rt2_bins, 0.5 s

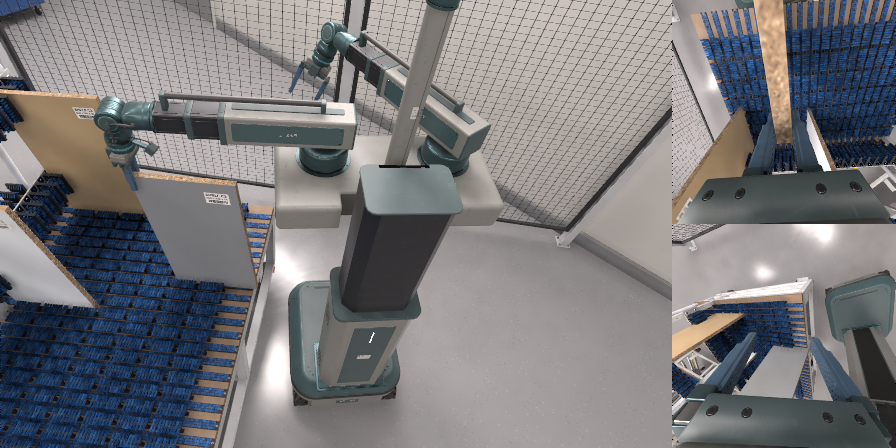R 465 202 1146, -10 38 -92, -45 -84 -30, 80. L 76 690 1126, 0 2 -100, -98 19 0, 19. Camera -801 306 2076, 60 -14 -79, -10 -99 10

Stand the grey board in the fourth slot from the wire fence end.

0 128 128 128 128 128 128 0 125 113 128 128 128 128 255
